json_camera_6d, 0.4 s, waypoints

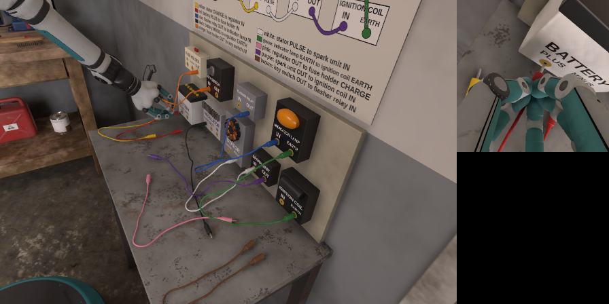R -209 -146 1017, 58 39 72, 26 74 -62, 6, tips 0 -11 146, 8 -3 144, 7 9 146, -4 10 145, -9 -4 145. Base. Camera 553, 5 -80 -59
{"arm": {"position": [-0.209, -0.146, 1.017], "rotation": [0.770, -0.547, -0.329, 0.264, 0.742, -0.616], "gripper": 0.006, "thumb": [0.000, -0.011, 0.146], "index": [0.008, -0.003, 0.144], "middle": [0.007, 0.009, 0.146], "ring": [-0.004, 0.010, 0.145], "little": [-0.009, -0.004, 0.145]}, "base": [0.000, 0.000, 0.000]}

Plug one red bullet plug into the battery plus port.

{"arm": {"position": [-0.207, -0.146, 1.018], "rotation": [0.770, -0.547, -0.329, 0.264, 0.742, -0.616], "gripper": 0.000, "thumb": [0.000, -0.003, 0.141], "index": [0.001, -0.001, 0.140], "middle": [0.000, 0.000, 0.139], "ring": [0.000, 0.001, 0.140], "little": [0.001, 0.000, 0.139]}, "base": [0.000, 0.000, 0.000]}
